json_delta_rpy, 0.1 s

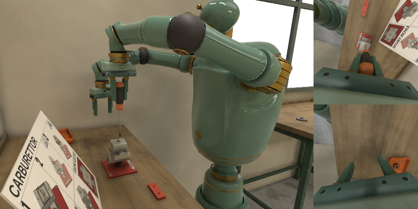R 536 -260 158, 0 0 -100, 86 51 0, 70. L 483 30 290, 0 0 -100, 96 29 0, 29. Base. Camera 554 780 444, -26 -94 -23, -96 26 3

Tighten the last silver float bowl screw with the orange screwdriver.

{"left": {"position": {"x": 1.8, "y": -11.6, "z": 0.2}, "rotation": {"roll": 0.1, "pitch": 0.1, "yaw": 12.2}, "grip": 0.00}}
